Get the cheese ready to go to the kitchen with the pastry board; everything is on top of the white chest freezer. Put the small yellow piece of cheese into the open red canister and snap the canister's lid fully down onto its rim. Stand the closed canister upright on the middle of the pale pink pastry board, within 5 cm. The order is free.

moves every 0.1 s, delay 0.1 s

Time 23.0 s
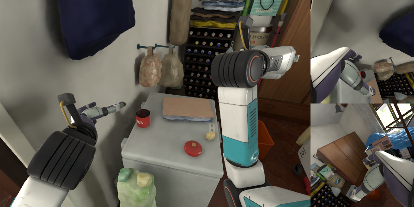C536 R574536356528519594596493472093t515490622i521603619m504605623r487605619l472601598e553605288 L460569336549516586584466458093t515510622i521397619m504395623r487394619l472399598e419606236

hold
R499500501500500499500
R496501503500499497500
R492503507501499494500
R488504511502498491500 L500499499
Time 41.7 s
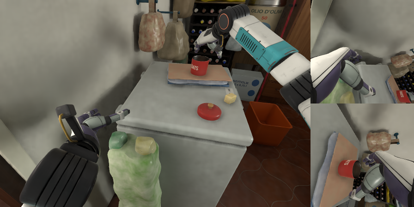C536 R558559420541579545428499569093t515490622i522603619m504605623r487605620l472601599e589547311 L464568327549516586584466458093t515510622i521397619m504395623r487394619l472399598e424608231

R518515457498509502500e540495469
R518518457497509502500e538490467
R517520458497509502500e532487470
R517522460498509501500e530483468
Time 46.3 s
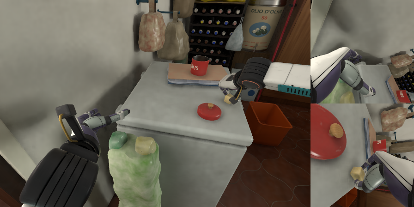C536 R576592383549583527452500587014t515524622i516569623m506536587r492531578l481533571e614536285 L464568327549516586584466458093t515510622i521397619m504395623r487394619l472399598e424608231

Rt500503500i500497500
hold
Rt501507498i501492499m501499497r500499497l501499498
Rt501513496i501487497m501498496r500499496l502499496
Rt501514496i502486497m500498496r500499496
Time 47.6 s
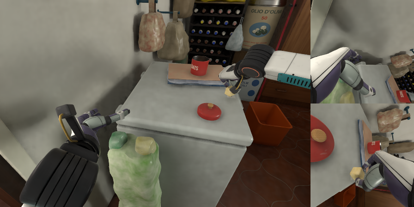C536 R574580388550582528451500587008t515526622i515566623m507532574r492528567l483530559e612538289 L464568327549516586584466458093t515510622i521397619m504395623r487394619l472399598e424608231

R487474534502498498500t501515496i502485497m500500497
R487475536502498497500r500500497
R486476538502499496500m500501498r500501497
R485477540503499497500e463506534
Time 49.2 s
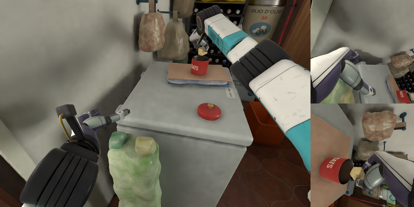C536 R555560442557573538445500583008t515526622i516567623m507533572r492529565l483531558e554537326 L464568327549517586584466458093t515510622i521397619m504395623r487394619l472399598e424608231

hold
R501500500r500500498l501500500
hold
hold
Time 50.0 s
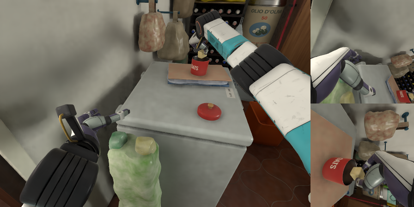C536 R555565443557572538445500584008t515526622i515566623m507533570r492529564l483530557e555540326 L464568327549517586584466458093t515510622i521397619m504395623r487394619l472399598e424608231

R500517499
R500515500
R500511500
R500507499
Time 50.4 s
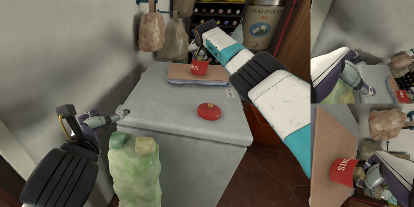C536 R555572443558572538445500584008t515526622i515566623m507533570r492529564l483530557e555543325 L464568327549517586584466458093t515510622i521397619m504395623r487394619l472399598e424608231

R500503499
hold
hold
Rt501511497i502489498
Rt500504499i500496499r500500499l501500500
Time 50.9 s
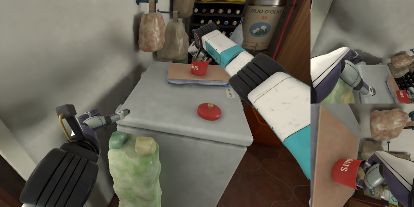C536 R555573442557572538445500584008t515526622i515566623m507533570r492529564l483530557e555544325 L464568327549516586584466458093t515510622i521397619m504395623r487394619l472399598e424608231

Rt500499500i500501500r500500501l501500500
R500499500r499500500l500500501
Rt500499500r499500500l500500501
Rt500499500i500501500r500500499l500501500
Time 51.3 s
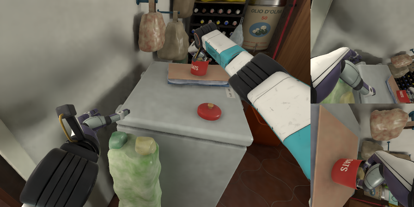C536 R555573443557572538445500583011t515525622i515568623m507533570r492529565l482530557e555544325 L464568327549516586584466458093t515510622i521397619m504395623r487394619l472399598e424608231

Rt500497500i500503500l501500500
Rt500497500i500503500
Rt500497500
hold
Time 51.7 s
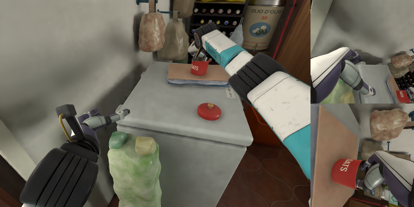C536 R555573443557572538445500583015t515522622i515571623m507533570r493529564l483530557e555543325 L464568327549516586584466458093t515510622i521397619m504395623r487394619l472399598e424608231

R500498499t501498500
R499491498
R498483495m500500502r500500501l500500502
R496482485500498500500t500501500i500501500m500500506r499500503
R496485474500497500500m500500509r499501509l500501506
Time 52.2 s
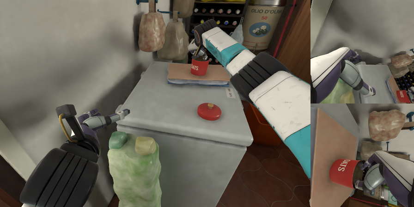C536 R554568441557572539445500583016t515521622i515571623m507533571r493529565l482530558e560544324 L464568327549516586584466458093t515510622i521397619m504395623r487394619l472399598e424608231

R496492464499496500500t500502500m500502510e547513482
R496498455499495501500m500502506l500501509
R496505450499495501500m500501503r500502505l500501508
R495508449499494501500m499501503r500501503
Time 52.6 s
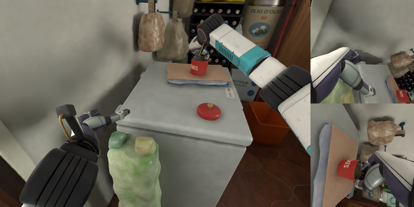C536 R552566424554572542439499579016t516522622i516572623m507534582r492530574l482531566e581550315 L464568327549516586584466458093t515510622i521397619m504395623r487394619l472399598e424608231

R495510448498494501500r500501503
R496511447498494501500m500501503l500501502
R498513447498494501500m500501503
R498514447498494501500m500501502 L501499500
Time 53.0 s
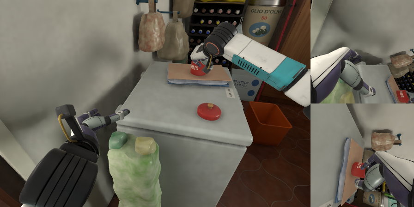C536 R549570402549573547432499573016t516523622i516572623m506535585r492531578l482532570e599549302 L464568327549516586584466458093t515510622i521397619m504395623r487394619l472399598e424608231

R498513447498494501500m500501501
R497513446498494501500
R497513449498494501500
R497512454499495501500
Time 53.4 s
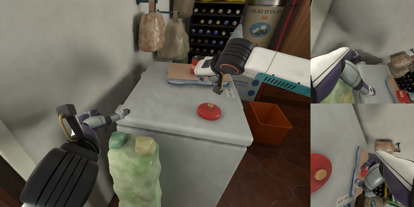C536 R548576378544574550425500567017t516523622i516572623m506536586r492532578l482532570e612539289 L464568327549516586584466458093t515510622i521397619m504395623r487394619l472399598e424608231

R498510461499496501500
R498508469498497501500
R499506478498497501500
R499503487
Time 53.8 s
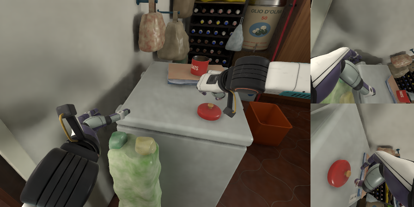C536 R546580363540575552422500562017t516523622i516572623m506536586r492532578l482532570e616530281 L464568327549516586584466458093t515510622i521397619m504395623r487394619l472399598e424608231

R500502493
hold
L500499499
L500499498
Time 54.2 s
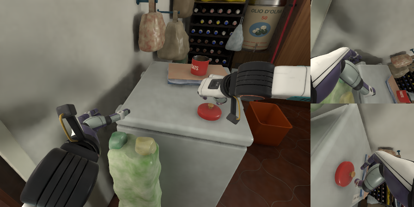C536 R546581360540576552421500561017t516523622i516572623m506536586r492532578l482532570e617529280 L464568327549517586584466458093t515510622i521397619m504395623r487394619l472399598e424608231

hold
R500500500
R501501500
R501506502
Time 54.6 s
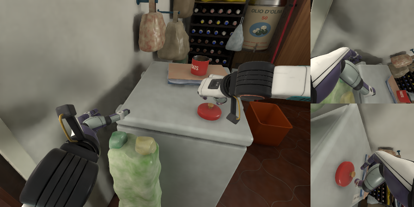C536 R546581360540576552421500561017t516523622i516572623m506536586r492532578l482532570e617529280 L464568327549517585584466458093t515510622i521397619m504395623r487394619l472399598e424608231

R502512505
R502516505
R502515504
R502511503
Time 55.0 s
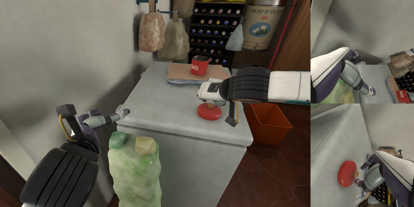C536 R547586362540576552421500561017t516523622i516572623m506536586r492532578l482532570e616531282 L464568327549516586584466458093t515510622i521397619m504395623r487394619l472399598e424608231

R501507502
hold
R500500500
hold
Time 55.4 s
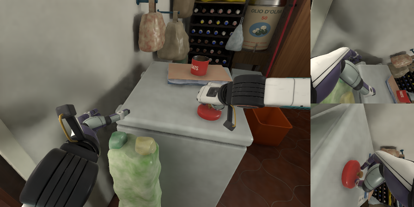C536 R548589363540576552421500561017t515523622i516572623m506536586r492532578l482532570e616532282 L464568327549516586584466458093t515510622i521397619m504395623r487394619l472399598e424608231

hold
Rt499502500
Rt499505500i499496500
Rt500508500i500493500
Rt500504500i500490499
Rt500504500i500495499
Rt500504500i501496499
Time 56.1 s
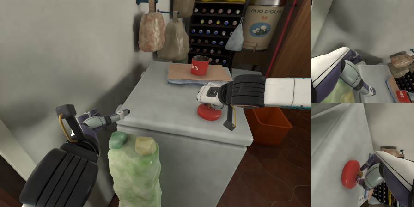C536 R548589363540576552421500561006t515529622i515564622m506536586r492532578l482532570e616532282 L464568327549517586584466458093t515510622i521397619m504395623r487394619l472399598e424608231

Rt500499500i500504501
Rt500504499i500498500m500500499r500499498l500500499
Rt501509497i501492499m500498496r500499496l501499497
Rt502514495i502486497m500498496r500499496l502499496
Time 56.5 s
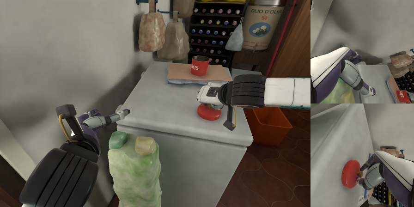C536 R548589363540576552421500561004t515531622i516565623m506536586r492531578l482532570e616532282 L464568327549517586584466458093t515510622i521397619m504395623r487394619l472399598e424608231

Rm500498496r500499496l502500496
Rt501515495i502486496m500498496r500499496l502500496
R500498500m500499496r500499496l501499496
R500490500i502485496m500499496r500499496l501499496
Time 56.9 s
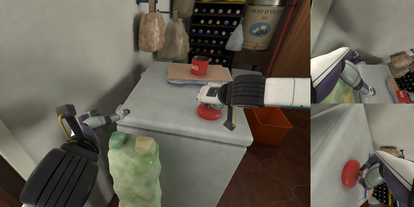C536 R548589363540576552421500561001t515532621i516563622m507533580r492530573l484531564e616532282 L464568327549517586584466458093t515510622i521397619m504395623r487394619l472399598e424608231

R500481502m500499496r500499496l500499496
R501474512m500499496r500499496
R502472523m500499496r500499496l500500498
R503473533m500499496r500499496l500501498
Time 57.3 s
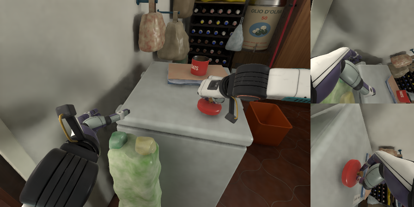C536 R548580367540576552421500561000t515532621i516562622m507532575r492529568l483530559e615532283 L464568327549516586584466458093t515510622i521397619m504395623r487394619l472399598e424608231

R503476539
R503479542501499500500m500500497r500500497
R504480544e482519523
R504481546e477516527
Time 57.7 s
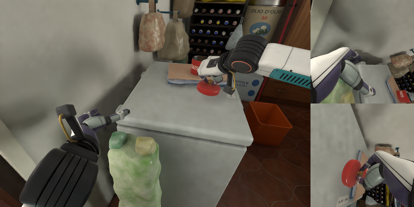C536 R550571384539576552420500561000t515532621i516562622m507532572r492528565l483531557e609541292 L464568327549517586584466458093t515510622i521397619m504395623r487394619l472399598e424608231

R504481547e473515529
R504483548
R503484549
R503483550
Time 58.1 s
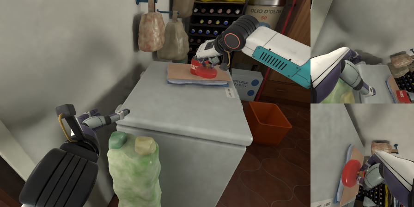C536 R552562409539576552420500560000t515532621i516562622m507532571r492528565l483531557e596547305 L464568327549517586584466459093t515510622i521397619m504395623r487394619l472399598e424608231

R503484550
R504486549501499499500
R505488547
R505492541
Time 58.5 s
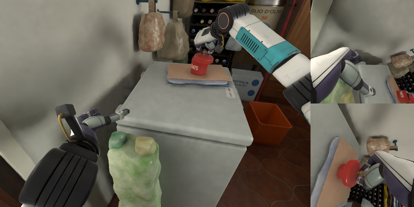C536 R553556428538576552419500559000t515532621i516562622m507532571r492528565l483531557e575543319 L464568327549517586584466459093t515510622i521397619m504395623r487394619l472399598e424608231

R504497532
R503503520
R502506511
R502507505
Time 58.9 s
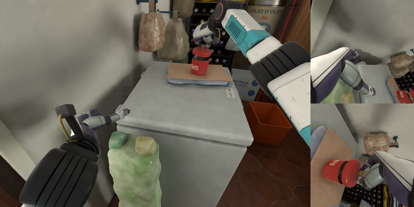C536 R555557440539576552419500559000t515532621i516562622m507532571r492528565l483531557e562536324 L464568327549517586584466458093t515510622i521397619m504395623r487394619l472399598e424608231

R500506501
L500499500
R501501499
hold
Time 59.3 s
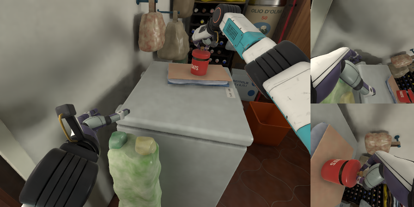C536 R554558441539576553420500559000t515532621i516562622m507532571r492528565l483531557e562537324 L464567327549516586584466458093t515510622i521397619m504395623r487394619l472399598e424608231

hold
R500500500499500499500
R500501500499500498500
R499502500499500498500
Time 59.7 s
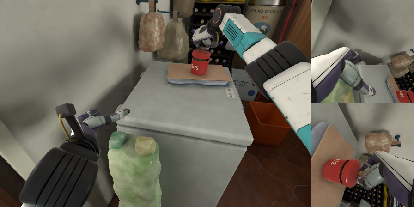C536 R555559441540576552420501560000t515532621i516562622m507532571r492528565l483531557e561537324 L464567327549517586584466458093t515510622i521397619m504395623r487394619l472399598e424608231

R500503500498500497500
R500504500498500497500
R499506500498500497500
R500508499
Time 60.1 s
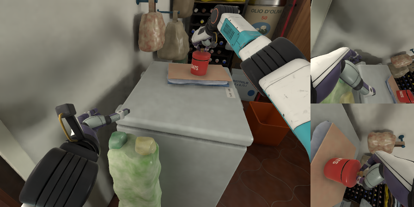C536 R555561441543575550420506559000t515532621i516562622m507532571r492528565l483531557e558535325 L464568327549517586584466458093t515510622i521397619m504395623r487394619l472399598e424608231

R500508499
R500510500 L500500500
R500509500 L500500501
R501506500
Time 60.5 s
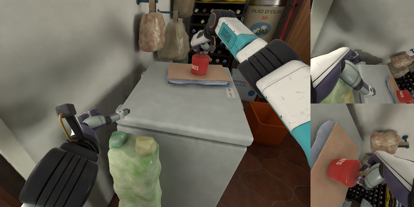C536 R554565441544575549420507559000t515532621i516562622m507532571r492528565l483531557e558537325 L464568327549517585584466458093t515510622i521397619m504395623r487394619l472399598e424608231

R501506500
R501506500
hold
R500505499t503515495i502487497m500501499r500501498l501500500
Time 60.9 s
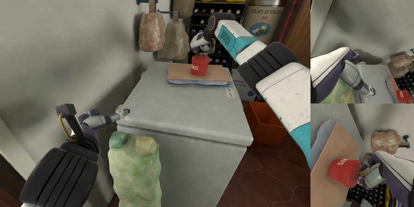C536 R554566441543575550420507559000t514532621i516562622m507532571r492528565l483531557e558538325 L464568327549516586584466458093t515510622i521397619m504395623r487394619l472399598e424608231

hold
hold
Rt502511497i501491498
R501505500t501504499i500497499r499500500
Rt500500499i500501500r500500501
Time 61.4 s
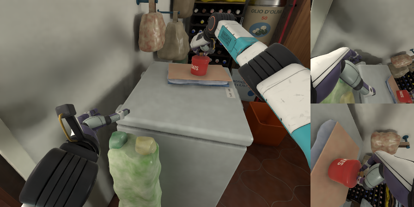C536 R554566441543575550420507559000t514532622i516561622m507533570r493529564l483531557e559538325 L464568327549516586584466458093t515510622i521397619m504395623r487394619l472399598e424608231

Rt500499500r500499500
Ri500502500r500500499
Rr500500499
Rt500498500i499504501
Rt501493500i499510501m500500503r500500503l500499503
Rt501489500i499516501m500499507r499500505l499500509
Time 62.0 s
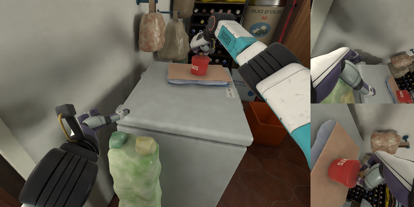C536 R554566441543575550420507559008t514526622i515564622m507533572r493528567l483530558e559538325 L464568327549516586584466458093t515510622i521397619m504395623r487394619l472399598e424608231

Rt501490500i499520500m500501506r499502508l499501507
Rt501495500i500519499m500503510r499501505l500501505
R500506500i501514499r500501503
Ri502508498m499502505r500501503l500501502
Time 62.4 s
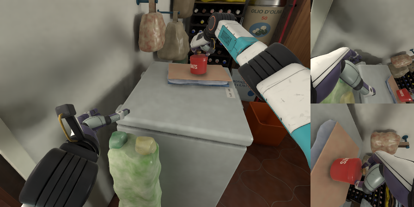C536 R554566441543575550420506559025t515519622i513582623m507535582r492530573l482531565e559538325 L464568327549516586584466458093t515510622i521397619m504395623r487394619l472399598e424608231

Ri502503499m499501503r500501503l500501502
Rt500506499i502500500m500501503r499501503l500501505
Rt500510499i502493502m500499500r500500499l500500502
R499504500i502492502m500499497r500499497l501500499
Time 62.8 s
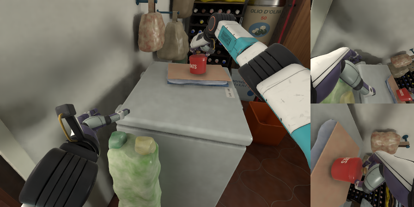C536 R554566441543575550420506559020t515524621i514582623m506536585r491531577l482532568e559538325 L464567327549516586584466458093t515510622i521397619m504395623r487394619l472399598e424608231

Rm500498496r500499496l501499497
R500504500t500501500i501498500m500499496r500499496
R499497499t501501499i502491499m500499496r500499496l501500497
R498489496i501493499m500499496r500499496l501500497
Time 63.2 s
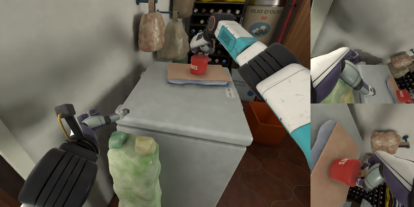C536 R554566441543575550420507559009t515528621i515571623m506534580r492529573l483531564e559538325 L464568327549516586584466458093t515510622i521397619m504395623r487394619l472399598e424608231

R496478491t500493501i500503500m500502507r500501503l499501506
R496472484t499490502i499508501r500501503l499501508 L501499499
R495474476r500501503
R493478470r500501503
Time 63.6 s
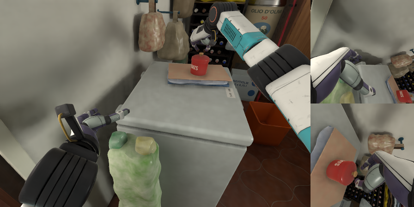C536 R552555434544575550420507559020t515520622i515575623m506536586r492530576l482532570e567540322 L464568327549516586584466458093t515510622i521397619m504395623r487394619l472399598e424608231

R493480467e531503488
R493481468i500501500
R494485474
R496489481
